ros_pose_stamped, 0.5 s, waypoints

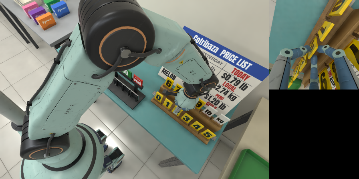R 415 -245 933, -1 0 -100, 100 0 -1, 19, tips 0 -18 146, 14 8 147, -16 9 147. Base. Camera 70 -254 1561, 38 32 -87, 67 -74 2
pose: {position: {x: 0.4152, y: -0.2448, z: 0.9331}, orientation: {x: -0.707, y: -0.707, z: 0.001, w: 0.003}}
gripper: {position: 0.0190}
thumb: {thumb_x: 0.0000, thumb_y: -0.0183, thumb_z: 0.1464}
index: {index_x: 0.0137, index_y: 0.0081, index_z: 0.1470}
middle: {middle_x: -0.0158, middle_y: 0.0091, middle_z: 0.1467}
base: {forward: 0.0000, left: 0.0000, turn_left: 0.000}

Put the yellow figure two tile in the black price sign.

pose: {position: {x: 0.4152, y: -0.2447, z: 0.9329}, orientation: {x: -0.707, y: -0.707, z: 0.001, w: 0.002}}
gripper: {position: 0.0026}
thumb: {thumb_x: 0.0000, thumb_y: -0.0135, thumb_z: 0.1464}
index: {index_x: 0.0061, index_y: 0.0036, index_z: 0.1466}
middle: {middle_x: -0.0072, middle_y: 0.0039, middle_z: 0.1463}
base: {forward: 0.0000, left: 0.0001, turn_left: 0.000}
